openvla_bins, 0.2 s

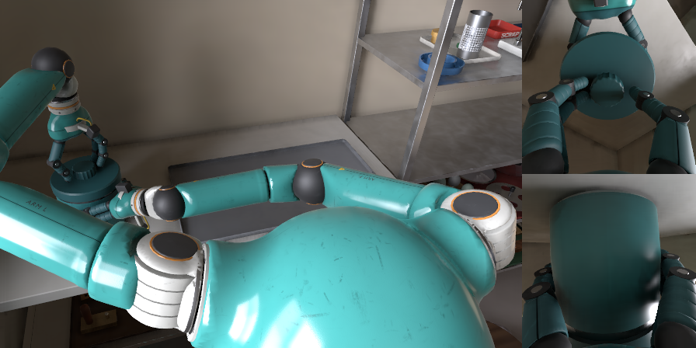R -385 63 975, -85 1 52, -44 53 -73, 126, tips 0 -81 142, 12 73 147, -12 74 146. L -397 -16 925, -2 79 61, -56 49 -67, 58, tips 0 38 145, 12 -37 147, -12 -37 147. Base. Camera 1534, 2 -80 -60

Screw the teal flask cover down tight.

128 128 128 128 128 128 247 128 128 128 128 128 128 128 128 128 127 127 130 126 129 129 99 128 124 128 128 132 128 128 132 128 128 128 128
